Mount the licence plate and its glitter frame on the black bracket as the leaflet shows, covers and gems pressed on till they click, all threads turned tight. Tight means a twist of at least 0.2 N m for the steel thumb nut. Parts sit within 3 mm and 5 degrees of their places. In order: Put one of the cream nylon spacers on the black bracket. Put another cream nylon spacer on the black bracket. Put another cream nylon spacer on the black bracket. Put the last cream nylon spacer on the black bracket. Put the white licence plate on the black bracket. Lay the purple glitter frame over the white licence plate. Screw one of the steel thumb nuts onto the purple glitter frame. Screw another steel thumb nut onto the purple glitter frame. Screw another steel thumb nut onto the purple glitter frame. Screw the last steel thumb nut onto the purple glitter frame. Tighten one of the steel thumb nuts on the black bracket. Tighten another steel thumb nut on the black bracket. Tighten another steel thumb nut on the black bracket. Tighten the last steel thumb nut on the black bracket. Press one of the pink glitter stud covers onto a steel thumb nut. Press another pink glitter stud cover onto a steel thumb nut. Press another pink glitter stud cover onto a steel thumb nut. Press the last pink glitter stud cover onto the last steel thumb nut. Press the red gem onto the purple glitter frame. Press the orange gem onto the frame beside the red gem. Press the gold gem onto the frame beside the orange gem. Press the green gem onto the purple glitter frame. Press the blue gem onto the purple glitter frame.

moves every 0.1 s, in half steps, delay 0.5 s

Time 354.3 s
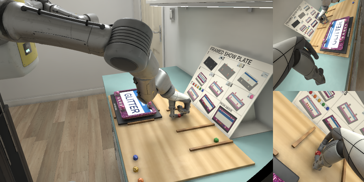C523 R539623457501600500592499539003t518538622i518568623m507547574r489543566e493525374 L451573557500600500416500554018t516473622i517425624m507453580r489457572e350496595

R488436505
R463432519t500506498i501494498m500501498r500501499
R438442536e508462515
R420462549e508478533
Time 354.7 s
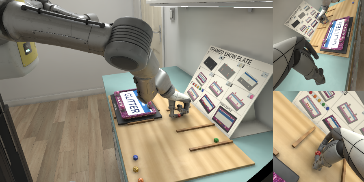C523 R539622457501600500592499539003t518538622i518568623m507547571r489544563e493524374 L451573557500600500416500554018t516473622i517425624m507453580r489457572e350496595

R409482554t500505498r500502499e505500539
R406492556t500505498e503512546
R407496555t500505498e502514554
R407496555t500506498e500516561
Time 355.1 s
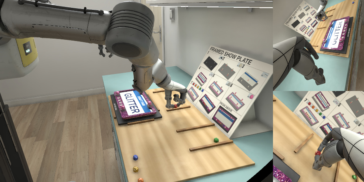C523 R533610460501600500592499539004t518538622i518568623m507548568r489545561e494516373 L451573557500600500416500554018t516473622i517425624m507453580r489457572e350496595

R406494556t500506498e497520564
R406494556t500506499e494522569
R406496553t500506499e491522575
R407496552t500506498e488520577
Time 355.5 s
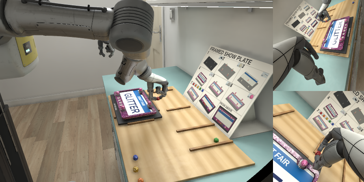C523 R514606472501600500592499539004t518538622i518568623m507548568r489547560e495515380 L451573557500600500416500554018t516473622i517425624m507453580r489457572e350496595

R407496555t500506498e484522578
R407496555t500506498e478526581
R412502551t500506498e474526579
R435520535t500506498e476528558
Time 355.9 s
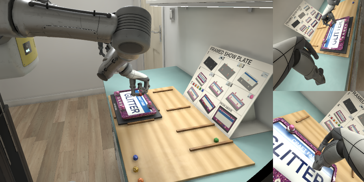C523 R494605484501600500592499539004t518538622i518568623m507548568r489547560e495519394 L451573557500600500416500554018t516473622i517425624m507453580r489457572e350496595

R463532519t500506498
R485522508t500506498
Rt500506498
R499500496t500506498
